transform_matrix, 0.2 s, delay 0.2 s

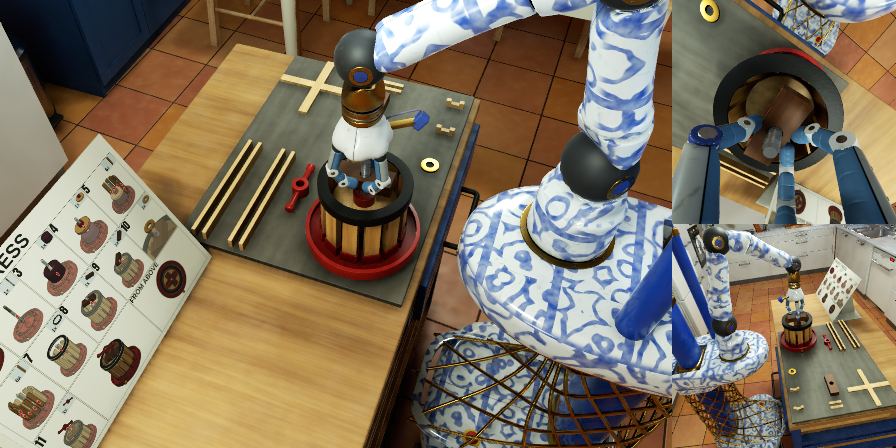R 404 95 185, -2 -7 -100, -3 100 -7, 29, tips 0 -35 147, 10 12 143, -12 11 143. Base. Camera 205 748 938, 22 -58 -79, -94 -35 0
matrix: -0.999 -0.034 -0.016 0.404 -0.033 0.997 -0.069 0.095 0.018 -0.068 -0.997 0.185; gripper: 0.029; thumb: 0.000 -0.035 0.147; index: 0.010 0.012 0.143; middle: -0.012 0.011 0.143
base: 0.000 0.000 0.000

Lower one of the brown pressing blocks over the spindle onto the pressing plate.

matrix: -0.999 -0.035 -0.012 0.404 -0.034 0.997 -0.068 0.095 0.015 -0.067 -0.998 0.161; gripper: 0.014; thumb: 0.000 -0.014 0.140; index: 0.011 -0.003 0.139; middle: -0.014 -0.001 0.141
